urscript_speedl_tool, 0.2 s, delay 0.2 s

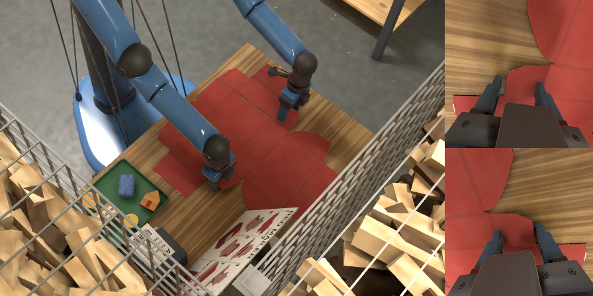R 62 1706 840, 9 99 9, -66 13 -74, 60. L 275 1706 1079, -9 99 -10, -66 -14 -74, 61. Base. Camera 2503, 3 87 48, 100 -4 0

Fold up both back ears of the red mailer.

speedl(in_tool([-0.005, -0.019, -0.002, 0.04, 0.00, 0.00]), a=5) # right
rq_move(94) # right
speedl(in_tool([0.002, 0.024, -0.006, -0.02, -0.01, 0.00]), a=5) # left
rq_move(92) # left
set_base([0.000, 0.000, 0.00])
